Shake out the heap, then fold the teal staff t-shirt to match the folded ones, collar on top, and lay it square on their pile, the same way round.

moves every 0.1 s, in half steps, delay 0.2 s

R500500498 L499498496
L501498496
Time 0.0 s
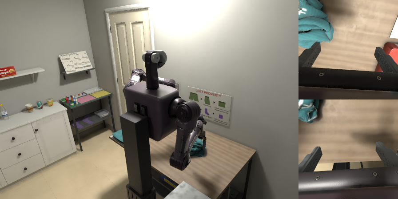C523 R574719546500600500571500429110e532687470 L538701629500600500429500571110e470603627

R499498496 L507500494502502498500
L514502491501504496500
L521504485502506491500e504516501
L530506479502508489500e503524503
L540506475503508485500e507526503
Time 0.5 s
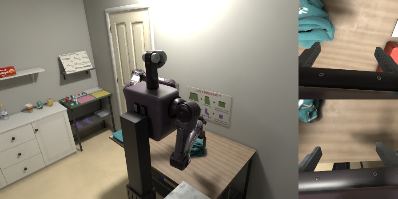C523 R574719546500600500571500429110e532687470 L541701628502600500431502572110e470604627

L551506473504510481500e506528501
L557504468504510479500e504536501
Re499500506 L564498464505510474500e502542500
L568492465506508472500e500544498
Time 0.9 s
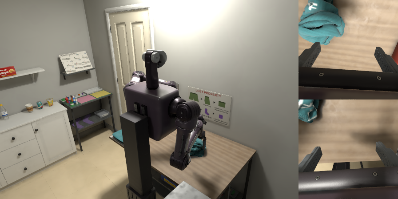C523 R574719546500600500571500429110e532687470 L551703623515599502437508577110e471611627

L570486465506506470500e498548498
L573478468507504466500e493548497
L570470475509498465500e492556493
L568460484509494463500e488560490
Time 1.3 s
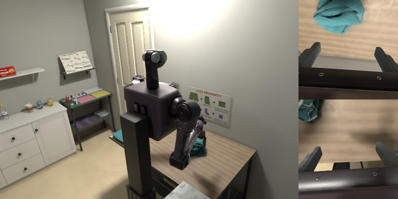C523 R574719546500600500571500429110e531687470 L566701615536593505444518581110e470621627

L560454493511490463500e483556489
L549446510511482463500e481558486
L538438525511476465500e478560482
L522436538511470467500e475562477
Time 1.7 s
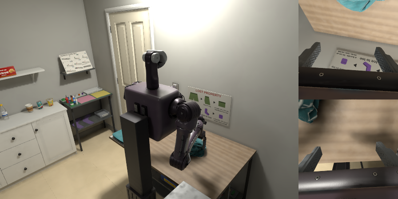C523 R574719546500600500571500429110e531687470 L581692613559579514445527579110e466634624

L509432551512464469500e474560475
L497428562510460471500e478558472
L488426568509456474500e487562466
L478430572505452476500e496564460
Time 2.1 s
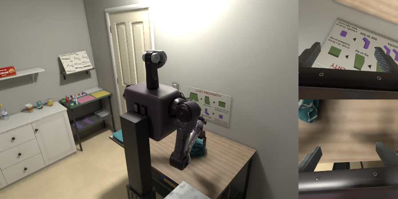C523 R574719546500600500571500429110e531687470 L585677624570561537434535567110e461647619

L466436573498450480500e505564456
L456448571490448482500e512566450
L441468568483448485500e519564445
L423494563476446491500e521560442
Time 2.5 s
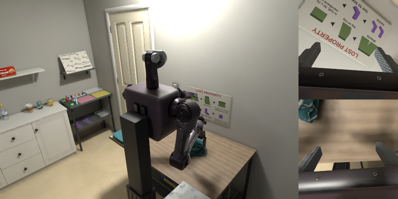C523 R574719546500600500571500429110e531686470 L579663641561550561421547539110e461662609

L406522559469448496500e520554439
L391550548462450502500e515548437
L379568536459454509500e508540439
R500500498 L370580522460462513500e498532443
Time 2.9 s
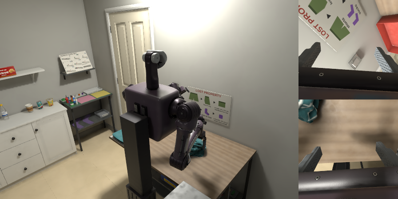C523 R574719546500600500571500429110e531687470 L560665655536563569416555494110e465676593

L363582511460468515500e491526447
L361578501463474516500
L365572492467478517500
L372564486471484516500
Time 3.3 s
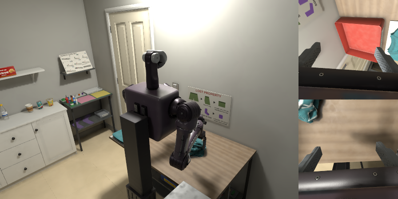C523 R574719546500600500571500429110e531687470 L530683660512585552419538456110e463683580

L382552482473488516500e476508474
L391542478474490514500e474504481
L403534478478492511500e478502482
L420528478482494510500e482502483
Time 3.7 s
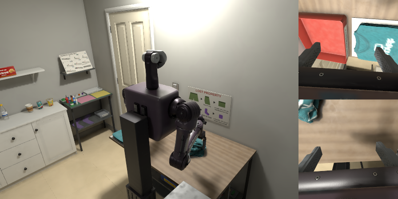C523 R574719546500600500571500429110e531687470 L501697658496595532422517440110e458685572

L434520479485496507500e483502487
L447514481489498504500
L460510486493498504500
L475504489495498503500
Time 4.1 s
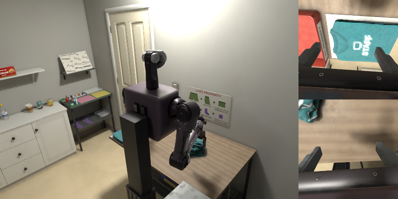C523 R574719546500600500571500429110e531687470 L483703653489598518424503435110e454685568

L488500492
hold
hold
hold
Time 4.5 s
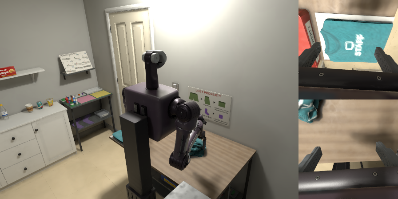C523 R574719546500600500571500429110e531687470 L478704652488598514425500434110e453686567

hold
hold
L501496494
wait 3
L503500493500504500500
L508504488500508500500
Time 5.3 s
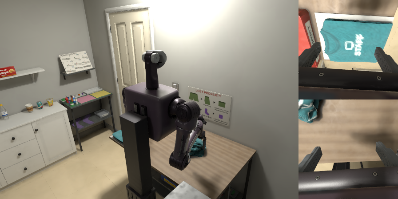C523 R574719546500600500571500429110e531687470 L479704651487598514424500434110e453686567

L514508479500516500500
L520512471498524500500
L525516464498530500500
L528518459498532500500
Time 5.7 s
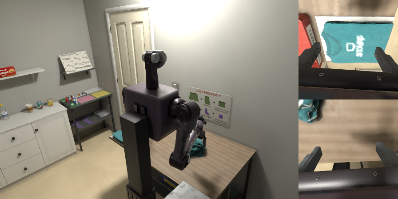C523 R574719546500600500571500429110e531687470 L481705649489598515419500442110e454686563

L530518459498534500500
L530518459498534500500
L530520459498534500500
L530520459498534500500
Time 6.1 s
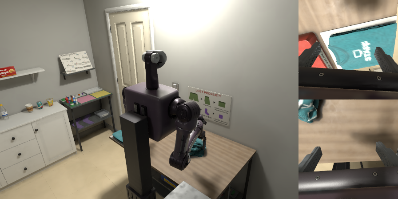C523 R574719546500600500571500429110e531687470 L487710640492598516407498464110e454687554

L530520459498534500500
L528518457498534500500
L530518459498534500500
L530520459498534500500
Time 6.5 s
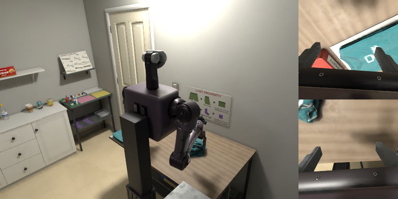C523 R574719546500600500571500429110e531687470 L494714632496599516401497490110e454687546

L530520459498536500500
L528520457498534500500
L528518459498534500500
L530518459498534498500
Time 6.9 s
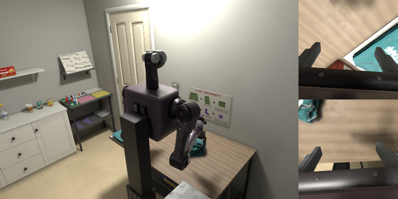C523 R574719546500600500571500429110e531687470 L501719623499599515402497518110e452686540

L530520459498534498500
L528520459498534500500
L528520457498534500500
L528520457498534500500
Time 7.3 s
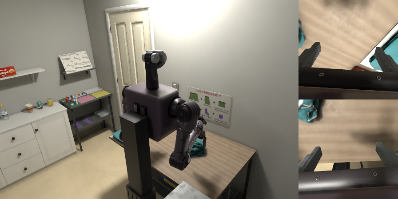C523 R574719546500600500571500429110e531687470 L507724614503599513410497543110e451685536

L528520459498534500500
L528520459498534500500
L530520459498534500500
L528520459498534500500
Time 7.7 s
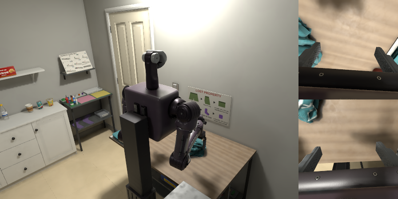C523 R574719546500600500571500429110e531687470 L514729605506599510424497565110e449684535

L528518459498536500500
L528518457498534500500
L528520457498534500500
L528520459496534501500
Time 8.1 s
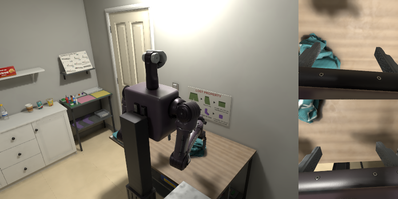C523 R574719546500600500571500429110e531687470 L520733596507599507445498583110e447684536

L525516464498530498500
L522514469498526498500
L513510475498518500500
L509504486500510500500
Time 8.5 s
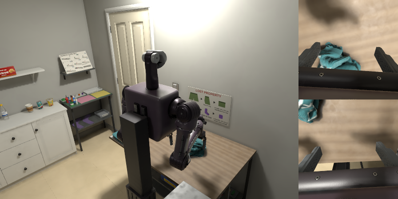C523 R574719546500600500571500429110e531687470 L526737588509600504467499594110e447684537

L503502493500506500500
hold
hold
hold
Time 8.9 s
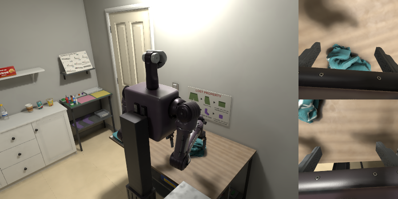C523 R574719546500600500571500429110e531687470 L528739585508600502474500597110e448684538

hold
L498500498
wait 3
L506504499
L516510499
L531518500
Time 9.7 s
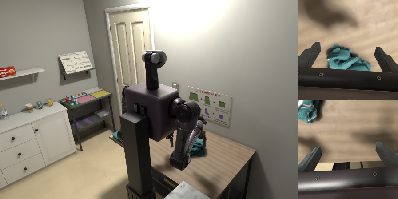C523 R574719546500600500571500429110e531687470 L528739585508600502474500597110e448685538

L541526501
L547536502
L551544501
L547550502
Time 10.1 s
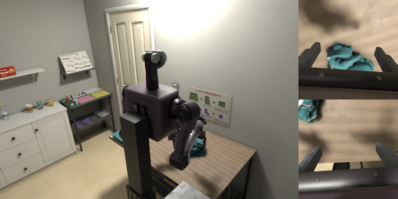C523 R574719546500600500571500429110e531687470 L536744586508600502474500597110e452687546

L541552501
L535554503
L529556502
L523554501
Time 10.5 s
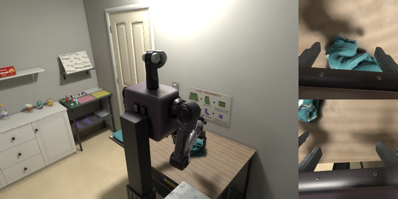C523 R574719546500600500571500429110e531687470 L546756586508600502474500597110e460688555

L517548503
L511534502
L504520501
L500508498
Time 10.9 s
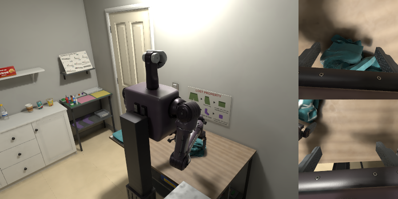C523 R574719546500600500571500429110e531687470 L551768587508600502474500597110e465687560

hold
hold
hold
L500500498
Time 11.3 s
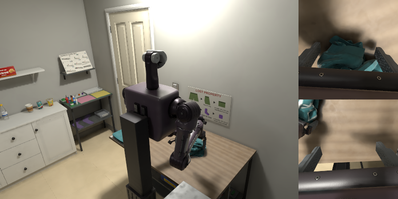C523 R574719546500600500571500429110e531687470 L551770587508600502474500597110e465687560

L500504498
L500506498
L498508498
L498508498
L500508500
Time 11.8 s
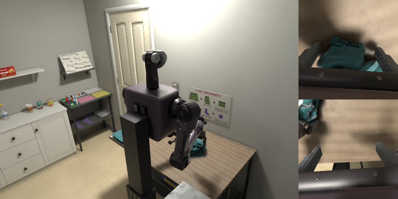C523 R574719546500600500571500429110e531687470 L551771587508600502474500597110e465687560

L500508500
L500508498
L498508498
L498508498
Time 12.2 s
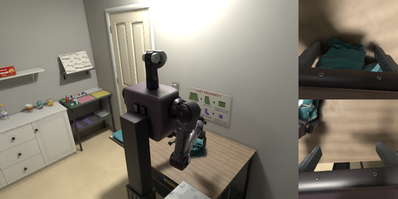C523 R574719546500600500571500429110e531687470 L551773587508600502474500597110e466687561

L498510498
L498498498
hold
L500500500
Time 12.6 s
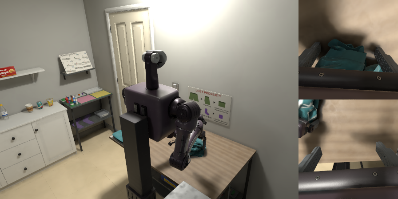C523 R574719546500600500571500429110e531687470 L551774587509600502474500597110e466687561

hold
hold
hold
L498498498500500500484
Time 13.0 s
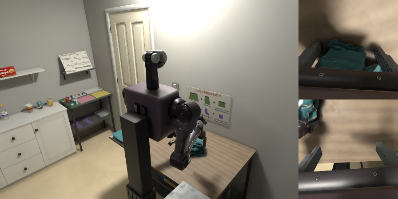C523 R574719546500600500571500429110e531687470 L551774587508600502474500597110e466687561

hold
hold
L500500498
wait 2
L500498498500500500485
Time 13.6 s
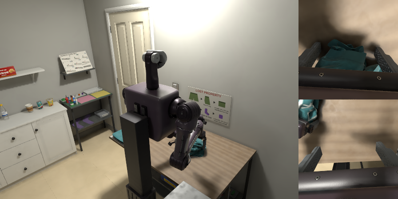C523 R574719546500600500571500429110e531687470 L551774587508600502474500597095e466687561

hold
hold
L498500500
L498502500
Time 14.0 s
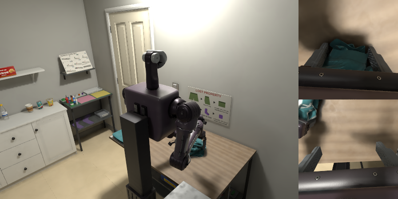C523 R574719546500600500571500429110e531687470 L551774587508600502474500597079e466687561

hold
L500504498
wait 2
L498502498
hold
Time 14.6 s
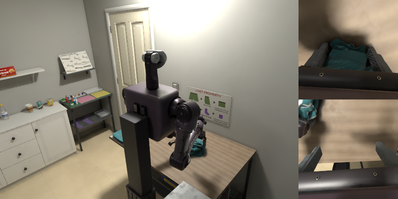C523 R574719546500600500571500429110e531687470 L551774587508600502474500597079e467687561

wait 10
L500504498
hold
L498502498
hold
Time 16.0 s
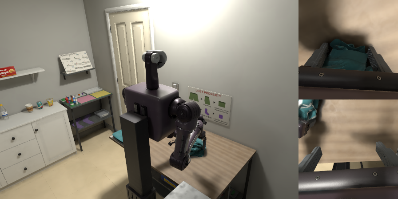C523 R574719546500600500571500429110e531687470 L551774587508600502474500597079e467687561

hold
hold
hold
hold
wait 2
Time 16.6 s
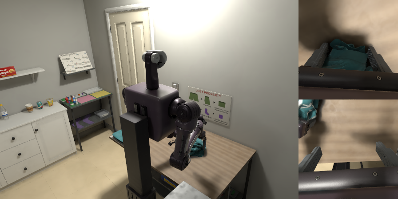C523 R574719546500600500571500429110e531687470 L551774587508600502474500597079e466687561

L500504498
hold
L498502498
hold
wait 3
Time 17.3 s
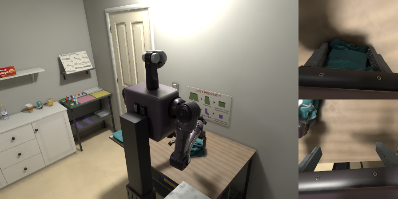C523 R574719546500600500571500429110e531687470 L551774587508600502474500597079e466687561

hold
hold
hold
L500504498
hold
L498502498
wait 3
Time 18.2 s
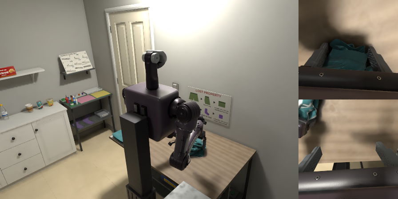C523 R574719546500600500571500429110e531687470 L551774587508600502474500597079e466687561

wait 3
L500504498500500500490
L500504498500500500490
L498502498500500500490
L498502498500500500490
hold
